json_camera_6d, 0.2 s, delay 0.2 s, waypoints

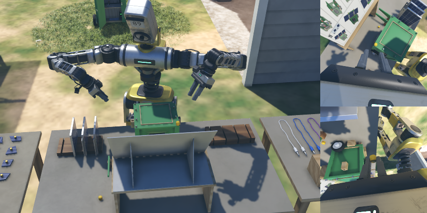R -293 -45 1844, 54 56 62, -27 -59 76, 17. L 152 -51 1594, -45 82 35, -43 -54 72, 30. Base. Camera 1334, 0 -80 -61
{"right": {"position": [-0.293, -0.045, 1.844], "rotation": [-0.794, 0.584, 0.167, -0.270, -0.586, 0.764], "gripper": 0.017}, "left": {"position": [0.152, -0.051, 1.594], "rotation": [-0.783, -0.174, -0.597, -0.428, -0.545, 0.721], "gripper": 0.030}, "base": [0.000, 0.000, 0.000]}

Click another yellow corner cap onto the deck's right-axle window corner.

{"right": {"position": [-0.190, -0.058, 1.799], "rotation": [-0.777, 0.613, 0.141, -0.316, -0.574, 0.756], "gripper": 0.008}, "left": {"position": [0.152, -0.050, 1.594], "rotation": [-0.788, -0.178, -0.589, -0.417, -0.550, 0.724], "gripper": 0.030}, "base": [0.000, 0.000, -0.001]}
